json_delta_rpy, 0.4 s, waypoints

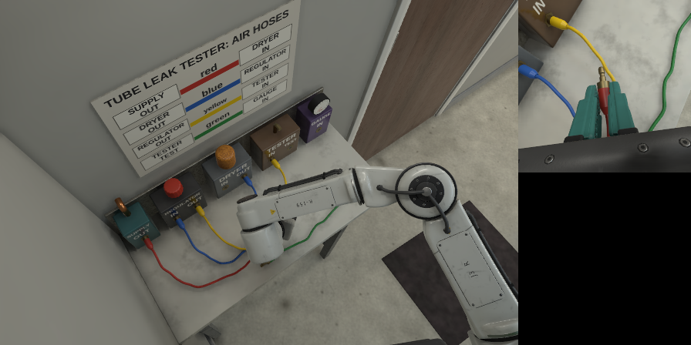R 888 79 95, 37 -53 -76, -82 -57 0, 14. Camera 626 328 1041, 37 -25 -90, -58 -82 -1

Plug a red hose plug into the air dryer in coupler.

{"arm": {"position": {"x": 44.7, "y": 39.5, "z": -0.5}, "rotation": {"roll": 0.0, "pitch": 0.0, "yaw": 28.2}, "grip": 0.00}}
